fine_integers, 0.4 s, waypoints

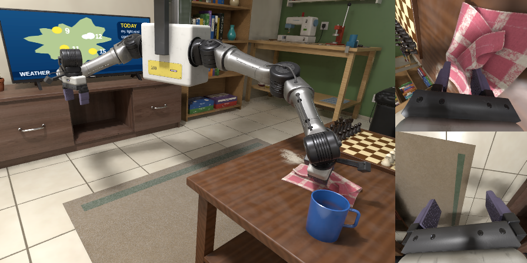R 438 -200 129, 0 0 -100, 0 -100 0, 94. L 280 787 37, -67 9 -73, 73 -10 -68, 42. Camera 1085 820 437, -79 -49 -37, -54 84 4
43801,-20002,12915,31413,4,2,9400,27956,78651,3673,-18896,-16426,6447,4244

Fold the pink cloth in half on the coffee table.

43811,-20002,12921,31411,31,5,9400,27154,78740,4507,-18860,-16493,6480,6340
